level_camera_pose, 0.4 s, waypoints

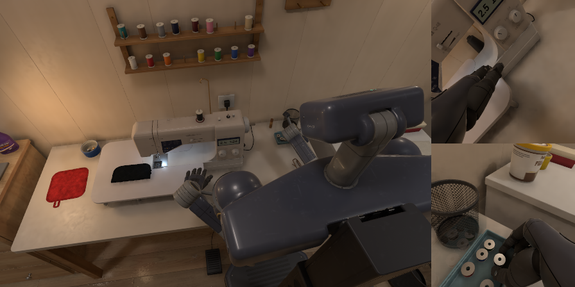R 389 990 852, -14 91 40, 96 2 28, 12, tips 15 28 124, 15 65 125, 6 44 68, -10 41 60, -22 40 55. L -99 884 471, -5 100 1, -10 0 -100, 29, tips 56 -104 74, 27 -143 96, 4 -153 102, -18 -145 98, -40 -123 85. Base. Camera 1749, -3 77 64, 100 4 0
R597747463486591540596502528012t500500500i500500500m500500500r500500500l500500500 L475721368495600501490500400029t500500500i500500500m500500500r500500500l500500500 B500500500

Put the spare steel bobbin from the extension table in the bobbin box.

R597747463486591540596502528014t500499500i500502500 Li500500501
